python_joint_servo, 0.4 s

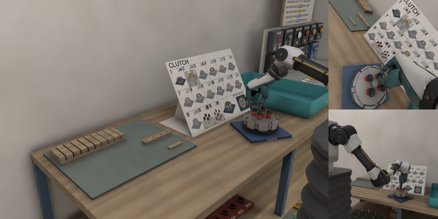R joints 19 30 87 45 -73 -25, 523 -380 99, -1 0 -100, 92 40 -1, 1, tips 14 34 124, 16 56 126, 6 44 72, -10 40 64, -21 39 58. Torso joints 439. Base. Camera -14 593 512, 68 -63 -37, -68 -73 -1
arm.servo_j([0.340, 0.529, 1.512, 0.789, -1.278, -0.442])
arm.gripper.move(0.001)
arm.move_thumb(0.014, 0.034, 0.124)
arm.move_index(0.016, 0.056, 0.126)
arm.move_middle(0.006, 0.044, 0.072)
arm.move_ring(-0.010, 0.040, 0.064)
arm.move_little(-0.021, 0.039, 0.058)
torso.move(0.439)
base.move(0.000, 0.000, 0.000)

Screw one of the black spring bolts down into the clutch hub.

arm.servo_j([0.289, 0.301, 1.585, 0.025, -1.289, 0.446])
arm.gripper.move(0.000)
arm.move_thumb(0.016, 0.049, 0.120)
arm.move_index(0.019, 0.041, 0.120)
arm.move_middle(0.007, 0.044, 0.069)
arm.move_ring(-0.010, 0.040, 0.060)
arm.move_little(-0.020, 0.040, 0.055)
